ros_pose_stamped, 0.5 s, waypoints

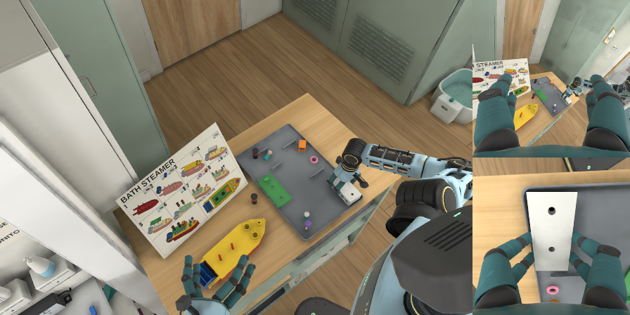R 239 -485 41, 0 -1 -100, 50 87 -1, 49, tips 19 -32 130, 19 34 131, -19 34 131, -19 -32 131. L 416 72 493, 25 -95 -18, -87 -30 38, 112, tips 19 66 131, 19 -66 131, -19 -66 131, -19 66 131. Base. Camera 254 215 1241, 28 -45 -85, -89 -45 -6
right_pose: {position: {x: 0.2392, y: -0.4852, z: 0.0414}, orientation: {x: 0.257, y: 0.966, z: -0.004, w: 0.001}}
right_gripper: {position: 0.0494}
right_thumb: {thumb_x: 0.0185, thumb_y: -0.0318, thumb_z: 0.1302}
right_index: {index_x: 0.0186, index_y: 0.0338, index_z: 0.1308}
right_middle: {middle_x: -0.0186, middle_y: 0.0335, middle_z: 0.1307}
right_ring: {ring_x: -0.0186, ring_y: -0.0322, ring_z: 0.1308}
left_pose: {position: {x: 0.4157, y: 0.0724, z: 0.4931}, orientation: {x: 0.689, y: -0.340, z: 0.420, w: 0.483}}
left_gripper: {position: 0.1117}
left_thumb: {thumb_x: 0.0186, thumb_y: 0.0661, thumb_z: 0.1310}
left_index: {index_x: 0.0186, index_y: -0.0662, index_z: 0.1310}
left_middle: {middle_x: -0.0186, middle_y: -0.0662, middle_z: 0.1310}
left_ring: {ring_x: -0.0186, ring_y: 0.0662, ring_z: 0.1310}
base: {forward: 0.0000, left: 0.0000, turn_left: 0.000}

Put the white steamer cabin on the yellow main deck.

right_pose: {position: {x: 0.2728, y: -0.4323, z: 0.1102}, orientation: {x: 0.345, y: 0.939, z: -0.001, w: 0.000}}
right_gripper: {position: 0.0343}
right_thumb: {thumb_x: 0.0185, thumb_y: -0.0108, thumb_z: 0.1243}
right_index: {index_x: 0.0186, index_y: -0.0007, index_z: 0.1194}
right_middle: {middle_x: -0.0186, middle_y: -0.0010, middle_z: 0.1192}
right_ring: {ring_x: -0.0186, ring_y: 0.0004, ring_z: 0.1193}
left_pose: {position: {x: 0.4153, y: 0.0724, z: 0.4932}, orientation: {x: 0.689, y: -0.340, z: 0.420, w: 0.483}}
base: {forward: -0.0001, left: 0.0002, turn_left: 0.000}
